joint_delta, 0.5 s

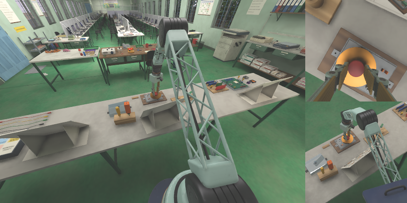R joints 8 57 78 0 45 149, 956 -126 77, 0 1 -100, -39 92 0, 49. Torso joints 155. Camera 59 186 810, 70 -22 -68, -29 -96 0

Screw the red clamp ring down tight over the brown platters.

R501499501498500624491
